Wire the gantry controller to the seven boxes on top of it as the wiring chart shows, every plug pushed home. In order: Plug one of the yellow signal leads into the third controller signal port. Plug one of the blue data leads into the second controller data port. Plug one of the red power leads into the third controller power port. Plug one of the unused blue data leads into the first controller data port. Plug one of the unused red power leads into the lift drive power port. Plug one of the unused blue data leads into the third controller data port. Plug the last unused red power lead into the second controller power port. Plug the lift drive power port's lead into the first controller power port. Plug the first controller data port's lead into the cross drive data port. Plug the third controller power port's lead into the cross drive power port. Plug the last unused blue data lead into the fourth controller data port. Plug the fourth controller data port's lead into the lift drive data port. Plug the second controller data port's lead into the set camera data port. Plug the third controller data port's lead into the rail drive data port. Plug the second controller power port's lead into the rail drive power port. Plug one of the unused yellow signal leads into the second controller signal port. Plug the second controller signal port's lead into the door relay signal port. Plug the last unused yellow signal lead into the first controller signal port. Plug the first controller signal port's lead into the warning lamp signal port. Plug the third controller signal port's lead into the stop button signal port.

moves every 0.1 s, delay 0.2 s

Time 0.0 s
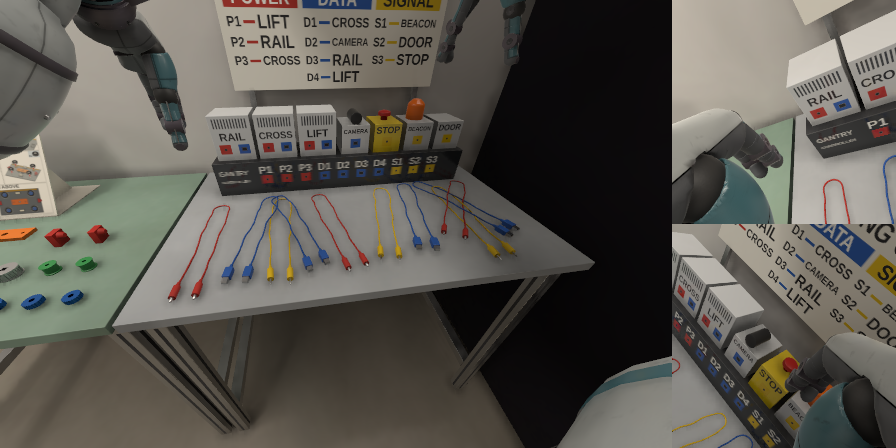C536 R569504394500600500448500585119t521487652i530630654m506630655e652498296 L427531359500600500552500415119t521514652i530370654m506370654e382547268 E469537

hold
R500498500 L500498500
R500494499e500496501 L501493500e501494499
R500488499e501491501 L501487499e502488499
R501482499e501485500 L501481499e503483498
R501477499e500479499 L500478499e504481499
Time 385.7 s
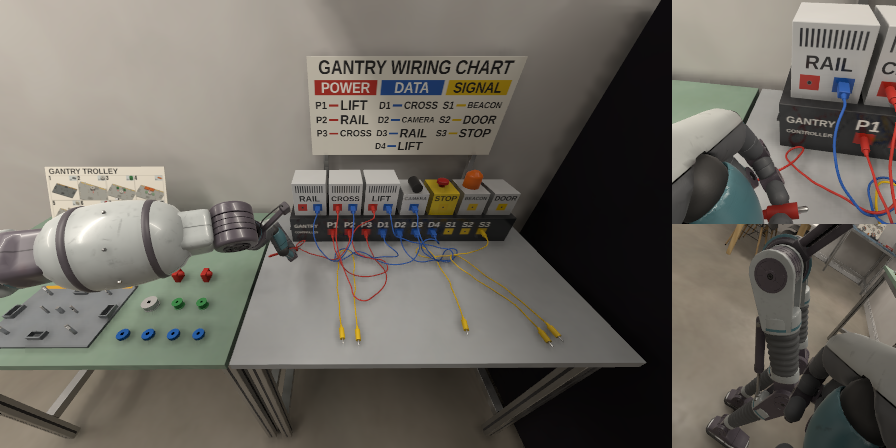C536 R619650193500600496400500501012t524536633i526581636m508554593e641499145 L468621375547587513548487413000t523458633i528432635m509444578e355559288 E500537

L504497516497471502500
L504497515497471502500e538502533
L505496516497472502500e538500531
L504495518497472501500e539495530
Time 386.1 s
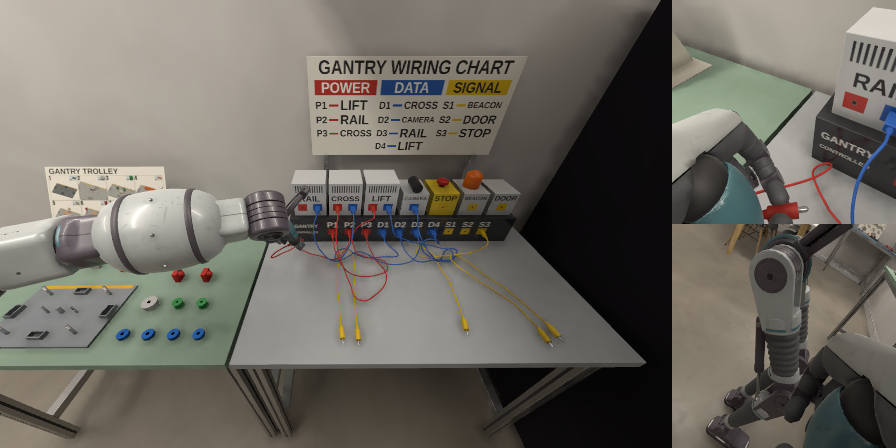C536 R619649193500600496400500501012t524536633i526581636m508554593e641499145 L469620382537589528582484445000t523458633i528432635m509444578e371561303 E500537

L504498520497471501500e540497529
L504497524498471501500e542500527
L504499527498474501500e541504524
L503502532498478501500e539504520
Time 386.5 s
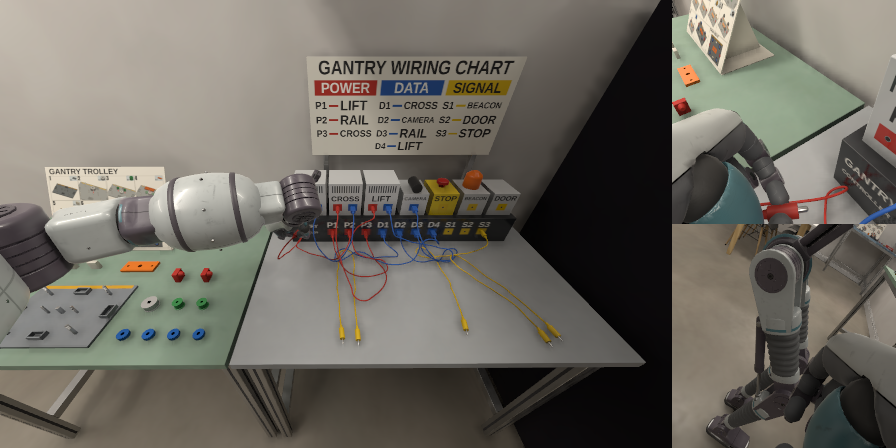C536 R619650193500600496400500501012t524536633i526581636m508554593e641499145 L469618391523590537597482483000t523458633i528432635m509444578e386561314 E500537

L502505532499484501500e534504516
L502503531500489500500e527502512
L500504526501494500500e520501509
L499503522
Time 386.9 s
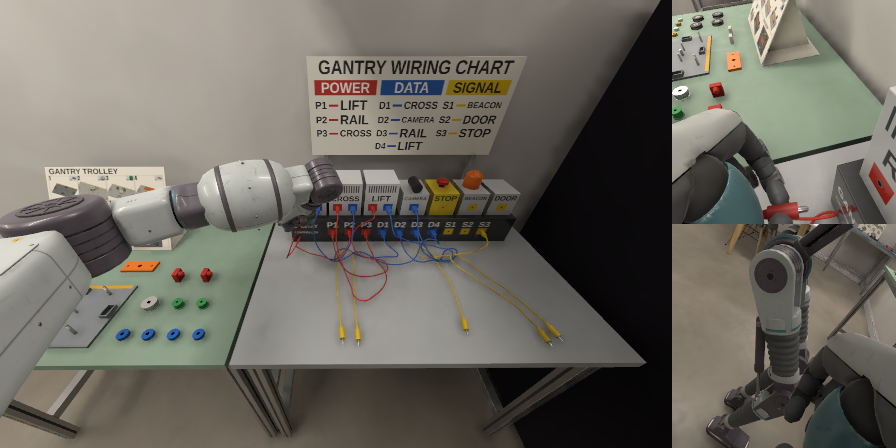C536 R619650193500600496400500501012t524536633i526581636m508554593e641499144 L470619404512591540598483511000t523458633i528432635m509444578e400562321 E500537

L499501516501499501500
L499501510
L500500506t504482491i502515492
Lt503486493i501511495m500500499
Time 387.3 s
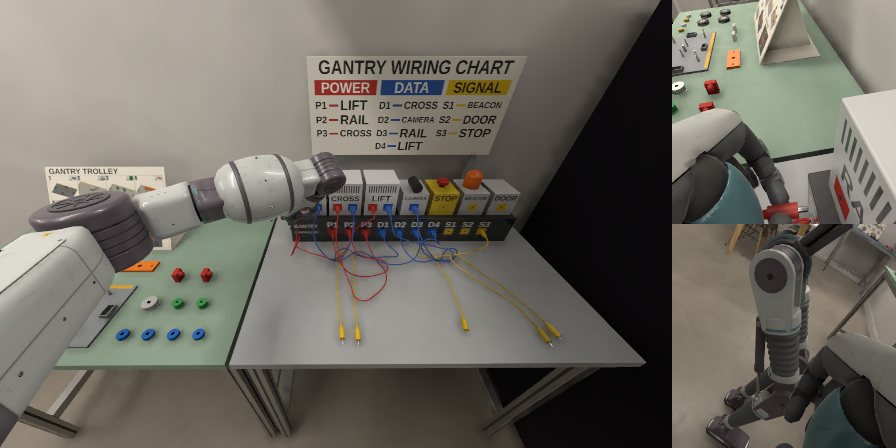C536 R619649193500600496400500501012t524536633i526581636m508554593e641499145 L470620412510591541597483515000t523458633i528432635m509444578e405562323 E500537

Lt503490495i501507497
Li501507497
hold
Lm500500501
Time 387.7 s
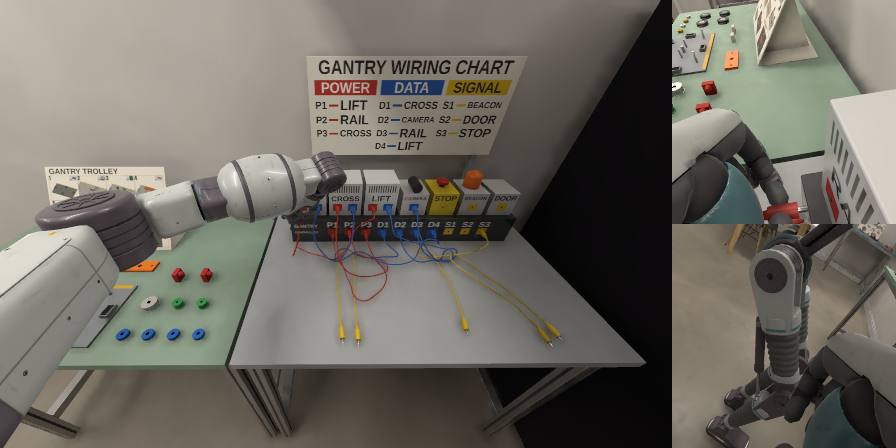C536 R619650193500600496400500501012t524536633i526581636m508554593e640499144 L469620413509591541597483515000t523458633i528431635m509444578e405562324 E500537

hold
hold
L500498504
L500496507499500500500
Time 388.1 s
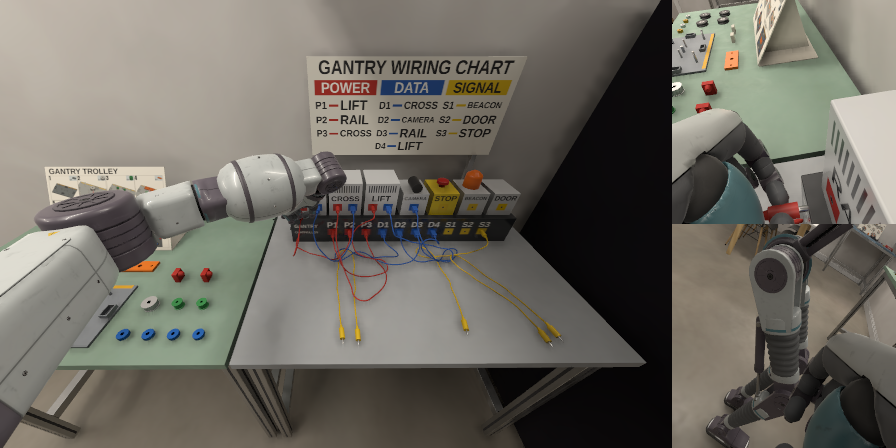C536 R619650193500600496400500501012t524536633i526581636m508554593e640499144 L469620413509591541597483515000t524458633i528431635m509444578e405562323 E500537

L500494509
L500495509499499500500
L500497508
L500499507
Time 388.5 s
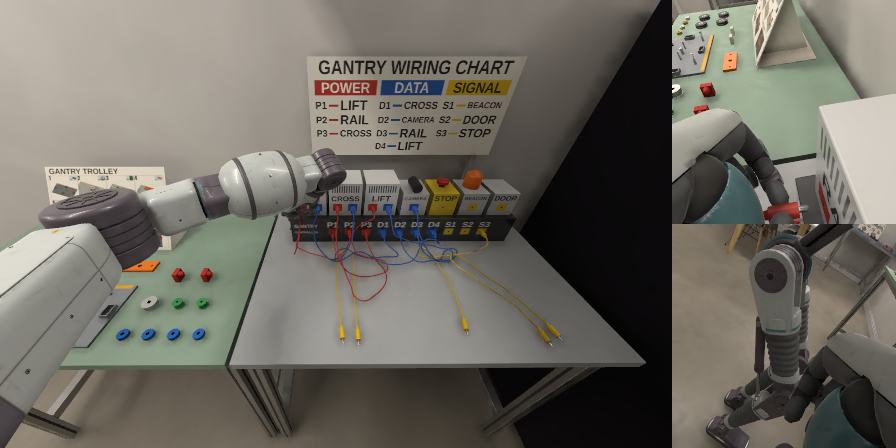C536 R619650193500600496400500501012t524536633i526581636m508554593e641499144 L469618416509591540597483515000t524458633i528431635m509444578e406561324 E500537

L500500507
L500500507
L500500505
Lt501489495i501510495
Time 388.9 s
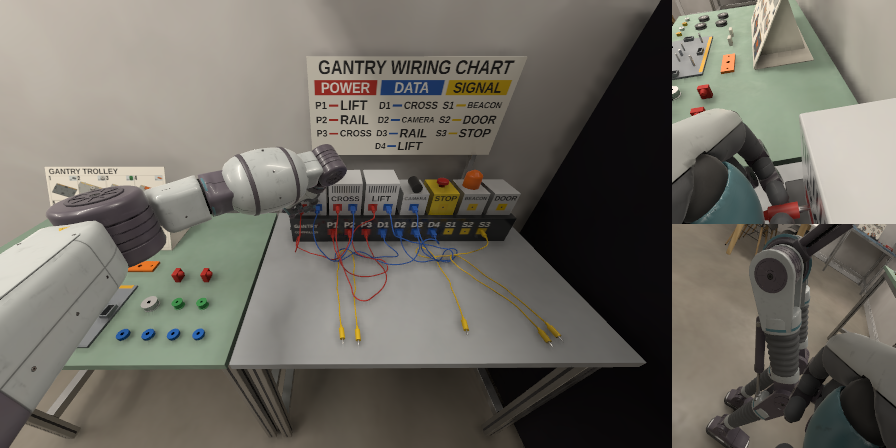C536 R619650193500600496400500501012t524536633i526581636m508554593e641499145 L469618419509591540597483516000t524458633i528431635m509444578e409561325 E500537

Lt502487494i502512493
Lt502485493i503513492
Lt502483492i503515491
Lt502482491i502517490
